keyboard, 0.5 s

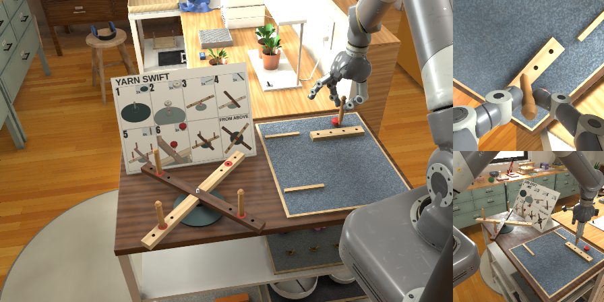R 339 727 1104, -6 100 5, -73 -8 68, 9, tips 0 -18 176, 30 95 176, 0 14 178, -30 107 171. Base. Camera 885, -2 64 77, 100 4 0

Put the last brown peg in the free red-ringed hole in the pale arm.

> a126 r3 s56 q2 x9
